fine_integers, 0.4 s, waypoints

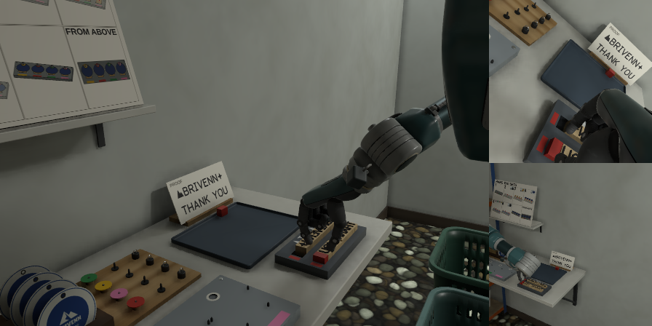R 306 -251 57, 3 0 -100, 100 -7 3, 15, tips 15 26 125, 15 68 126, 6 43 74, -10 40 66, -22 39 60. Base. Camera 87 390 412, 49 -83 -29, -87 -50 -3
30562,-25071,5679,22845,21280,286,1513,1452,2559,12455,1510,6832,12562,625,4312,7375,-978,4011,6572,-2163,3935,5954,0,0,0

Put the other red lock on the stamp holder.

39195,-28210,5979,17517,25461,-257,1574,1553,2459,12456,1495,6865,12558,624,4331,7334,-977,4017,6529,-2137,3932,5891,-13,12,0
